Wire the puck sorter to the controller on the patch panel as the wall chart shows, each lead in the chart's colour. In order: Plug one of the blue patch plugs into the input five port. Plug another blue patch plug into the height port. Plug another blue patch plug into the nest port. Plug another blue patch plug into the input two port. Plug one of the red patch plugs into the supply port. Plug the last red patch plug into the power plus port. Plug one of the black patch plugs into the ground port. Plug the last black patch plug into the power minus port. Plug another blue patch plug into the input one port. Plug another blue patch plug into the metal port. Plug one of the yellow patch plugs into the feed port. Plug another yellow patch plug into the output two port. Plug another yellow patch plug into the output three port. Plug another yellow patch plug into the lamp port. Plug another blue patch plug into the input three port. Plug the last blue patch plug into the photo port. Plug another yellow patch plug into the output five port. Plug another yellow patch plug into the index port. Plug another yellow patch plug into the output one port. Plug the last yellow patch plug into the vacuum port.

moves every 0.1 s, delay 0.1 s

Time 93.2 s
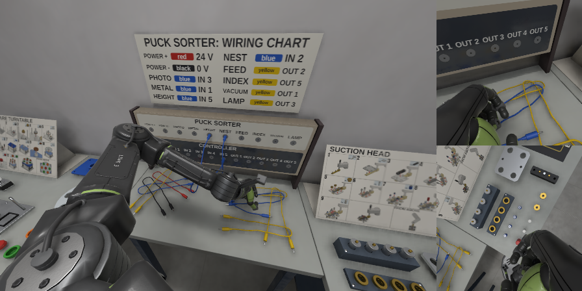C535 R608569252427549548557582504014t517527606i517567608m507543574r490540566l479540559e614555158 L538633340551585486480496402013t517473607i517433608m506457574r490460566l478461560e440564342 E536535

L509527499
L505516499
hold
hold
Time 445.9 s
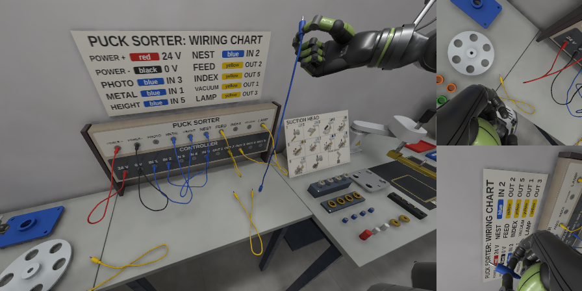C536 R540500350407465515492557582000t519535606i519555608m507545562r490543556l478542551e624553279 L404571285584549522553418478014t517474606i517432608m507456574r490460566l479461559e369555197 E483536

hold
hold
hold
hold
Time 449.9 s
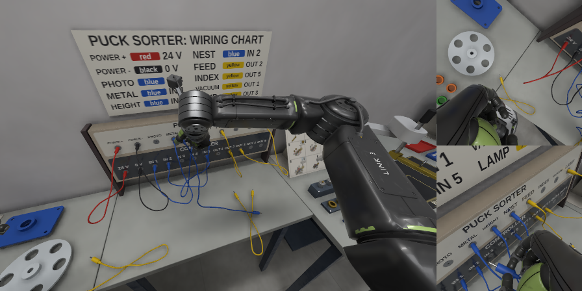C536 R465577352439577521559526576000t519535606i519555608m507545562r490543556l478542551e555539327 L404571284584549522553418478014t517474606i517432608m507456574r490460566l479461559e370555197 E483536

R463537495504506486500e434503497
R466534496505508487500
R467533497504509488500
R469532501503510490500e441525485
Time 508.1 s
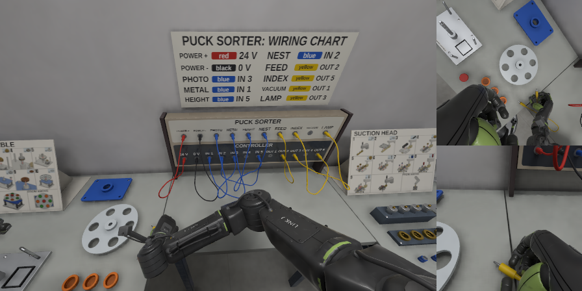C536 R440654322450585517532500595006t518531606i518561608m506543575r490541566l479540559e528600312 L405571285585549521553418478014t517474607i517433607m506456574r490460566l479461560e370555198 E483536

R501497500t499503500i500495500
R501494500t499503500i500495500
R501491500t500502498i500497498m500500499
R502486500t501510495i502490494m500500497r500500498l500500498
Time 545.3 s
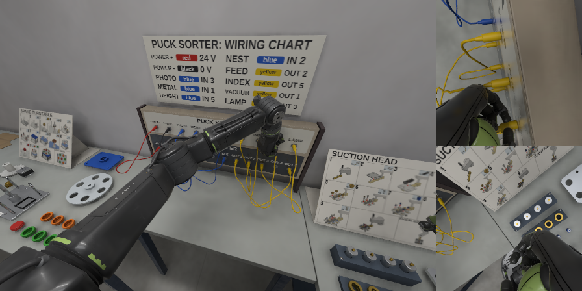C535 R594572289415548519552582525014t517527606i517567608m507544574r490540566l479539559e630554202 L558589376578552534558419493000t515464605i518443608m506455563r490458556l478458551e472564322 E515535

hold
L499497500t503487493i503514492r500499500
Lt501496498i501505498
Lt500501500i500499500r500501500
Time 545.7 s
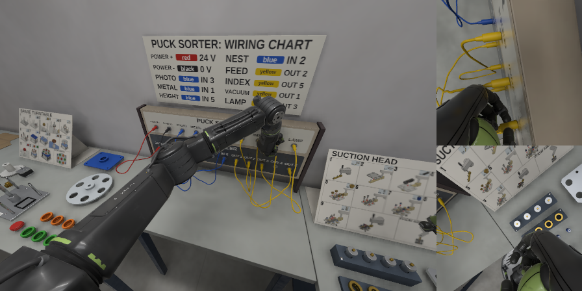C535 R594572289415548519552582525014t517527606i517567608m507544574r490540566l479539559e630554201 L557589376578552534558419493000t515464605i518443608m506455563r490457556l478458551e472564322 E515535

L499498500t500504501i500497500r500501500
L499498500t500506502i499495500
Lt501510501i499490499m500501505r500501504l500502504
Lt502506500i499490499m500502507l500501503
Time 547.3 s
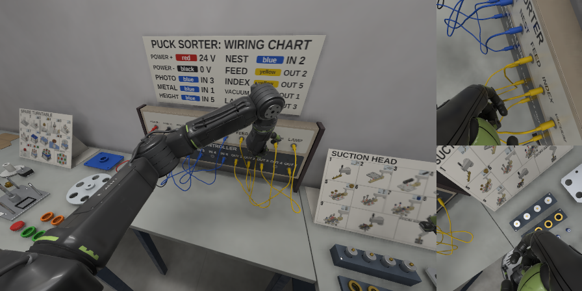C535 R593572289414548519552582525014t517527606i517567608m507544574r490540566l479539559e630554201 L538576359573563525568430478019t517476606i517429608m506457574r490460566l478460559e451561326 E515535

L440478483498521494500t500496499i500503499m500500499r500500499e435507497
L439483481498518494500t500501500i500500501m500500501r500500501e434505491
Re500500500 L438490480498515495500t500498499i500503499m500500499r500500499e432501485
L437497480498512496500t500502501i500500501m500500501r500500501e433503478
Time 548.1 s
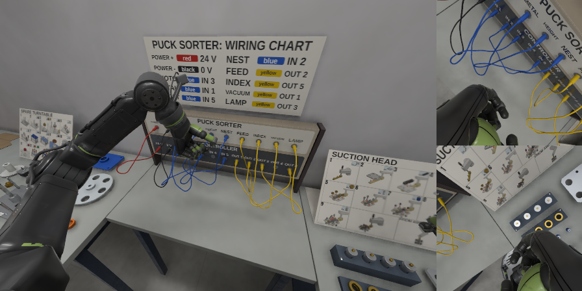C535 R594572289415548519552582525014t517527606i517567608m507544574r490540566l479539559e631553201 L489570341584554490545422457014t517474606i517433608m506457574r490460566l478460559e398567309 E515535

L436504478498508498500t500499500i500500499
L437503479498508498500
L442501481498507498500
L449500483499506498500
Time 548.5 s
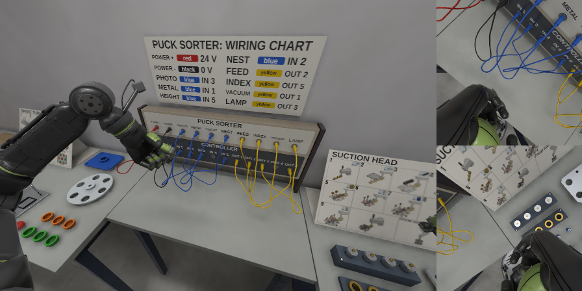C535 R594572289415548519552582525014t517527606i517567608m507544574r490540566l479539559e631554201 L460571331584550479537419454014t517473606i517433607m506457574r490460566l478460559e378563284 E515535

L462500487499505499500i500500501
L475500492499504500500
L489501497
L497500500
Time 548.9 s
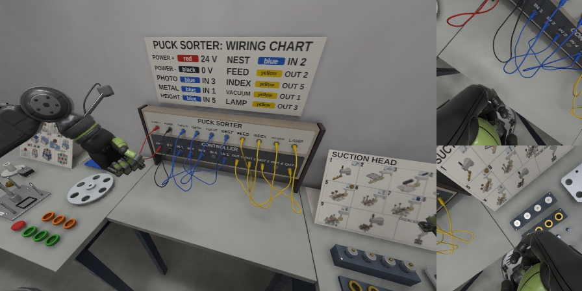C535 R594572289415548519552582525014t517527606i517567608m507544574r490540566l479539559e631554202 L448572327584549474533418453014t517473606i517432608m506457574r490460566l478460559e372555271 E515535

L500500500
hold
hold
hold
L500499498
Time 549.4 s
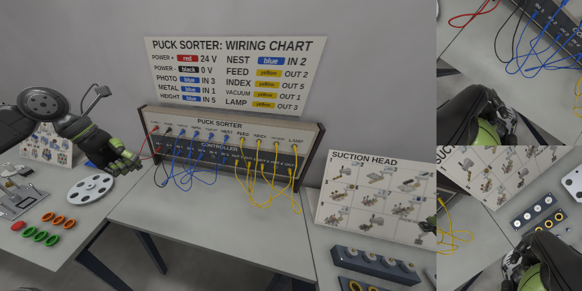C535 R594572289415549519552582525014t517527606i517567608m507544574r490540566l479539559e631554201 L448572327583549474533418453014t517473606i517432608m506457574r490460566l478460559e372555271 E515535

L501500498
hold
hold
hold
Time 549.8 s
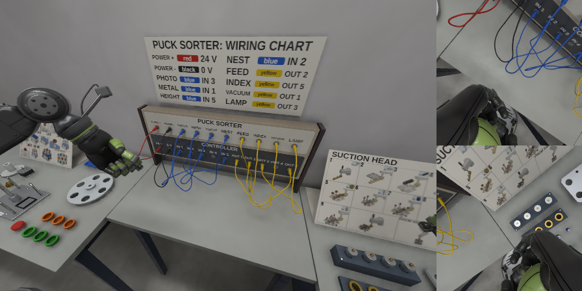C535 R594572289415548519552582525014t517527606i517567608m507544574r490540566l479539559e631554201 L448572327583549474533418453014t517473606i517432608m506457574r490460566l478460559e372555271 E515535

hold
hold
hold
hold
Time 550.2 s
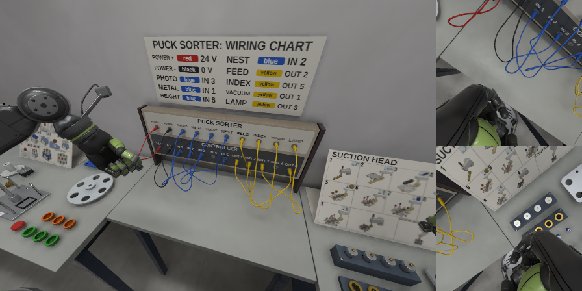C535 R594572289415548519552582525014t517527606i517567608m507544574r490540566l479539559e631554201 L448572327583549474533418453014t517473606i517432608m506457574r490460566l478460559e372555271 E515535

hold
hold
hold
hold
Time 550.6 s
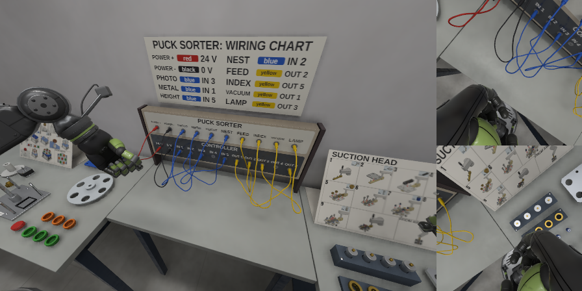C535 R594572289415548519552582525014t517527606i517567608m507544574r490540566l479539559e631554201 L448572327583549474533418453014t517473606i517432608m506457574r490460566l478460559e372555271 E515535

done
